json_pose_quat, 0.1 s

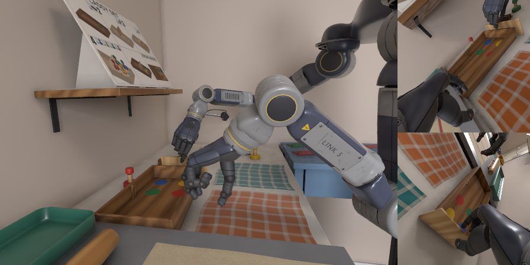R 591 -94 889, 38 -14 -91, -4 99 -17, 14, tips 15 26 125, 15 67 125, 6 43 75, -10 40 66, -21 39 59. L 442 234 905, 10 -4 -99, -95 30 -10, 41, tips 15 -19 124, 23 -75 125, 6 -75 125, -10 -40 66, -22 -39 60. Base. Camera 359 670 1114, 22 -96 -17, -98 -22 -3
{"right": {"position": [0.591, -0.094, 0.889], "rotation": [0.191, -0.034, 0.978, -0.079], "gripper": 0.014, "thumb": [0.015, 0.026, 0.125], "index": [0.015, 0.067, 0.125], "middle": [0.006, 0.043, 0.075], "ring": [-0.010, 0.040, 0.066], "little": [-0.021, 0.039, 0.059]}, "left": {"position": [0.442, 0.234, 0.905], "rotation": [0.028, -0.589, 0.806, -0.043], "gripper": 0.041, "thumb": [0.015, -0.019, 0.124], "index": [0.023, -0.075, 0.125], "middle": [0.006, -0.075, 0.125], "ring": [-0.010, -0.040, 0.066], "little": [-0.022, -0.039, 0.060]}, "base": [0.000, 0.000, 0.000]}

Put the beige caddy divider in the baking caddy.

{"right": {"position": [0.591, -0.096, 0.880], "rotation": [0.191, -0.035, 0.978, -0.079], "index": [0.014, 0.067, 0.125], "middle": [0.006, 0.043, 0.074]}, "left": {"position": [0.442, 0.233, 0.905], "thumb": [0.015, -0.018, 0.124], "ring": [-0.010, -0.040, 0.065], "little": [-0.021, -0.039, 0.060]}}
